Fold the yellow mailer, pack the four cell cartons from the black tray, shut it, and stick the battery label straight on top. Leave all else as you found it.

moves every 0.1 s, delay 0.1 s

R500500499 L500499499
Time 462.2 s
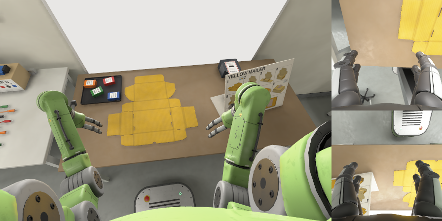C560 R566663319500600500401500487126t518426647i518574647m482574647r482426647e547626248 L402679324500600500599500513126t518574647i518426647m482426647r482574647e438633258

hold
Re501504502
hold
R501499499e501505502 Le500500501
hold
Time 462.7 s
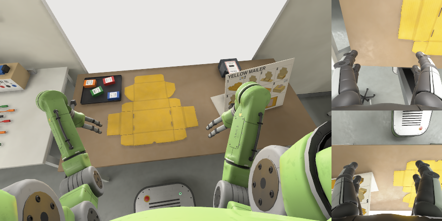C560 R566663318500600500401500487126t518426647i518574647m482574647r482426647e547626249 L401678324500600500599500513126t518574647i518426647m482426647r482574647e438633258

hold
hold
hold
B505500500
B515500500
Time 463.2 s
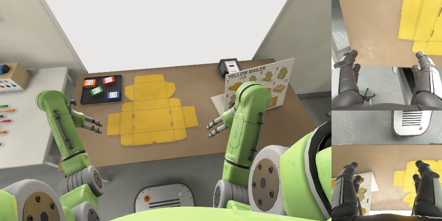C560 R566662318500600500401500487126t518426647i518574647m482574647r482426647e547627249 L401678324500600500599500513126t518574647i518426647m482426647r482574647e438633258

B527500501
B538500501
B546500501
B551500501
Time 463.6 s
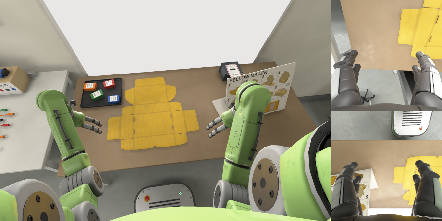C560 R566662320500600501401500487126t518426647i518574647m482574647r482426647e547627252 L401678325500600500599500513126t518574647i518426647m482426647r482574647e437633261

B553500501
B552500500
B548500500
B541500501
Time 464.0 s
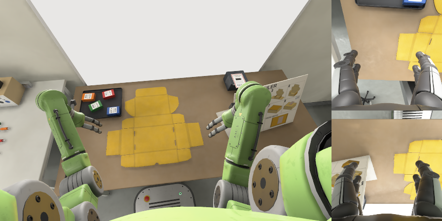C560 R566663318500600500401500487126t518426647i518574647m482574647r482426647e547626248 L401679324500600499599500513126t518574647i518426647m482426647r482574647e438633257

B532500501
B521500500
B510500500
hold
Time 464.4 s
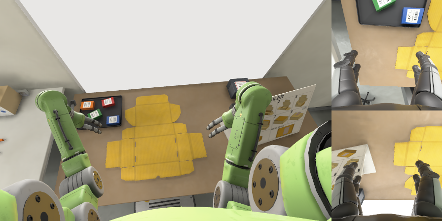C560 R566663317500600499401500487126t518426647i518574647m482574647r482426647e547626246 L402679323500600499599500513126t518574647i518426647m482426647r482574647e438633256

hold
hold
hold
hold
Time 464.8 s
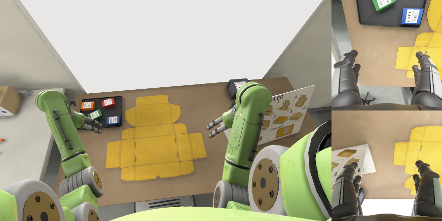C560 R566662319500600500401500487126t518426647i518574647m482574647r482426647e547627250 L401678324500600500599500513126t518574647i518426647m482426647r482574647e438633259

hold
hold
hold
hold
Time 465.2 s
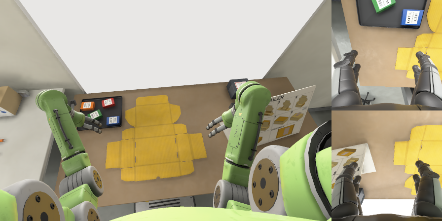C560 R566663318500600500401500487126t518426647i518574647m482574647r482426647e547627248 L401679324500600499599500513126t518574647i518426647m482426647r482574647e438633258

hold
hold
hold
hold
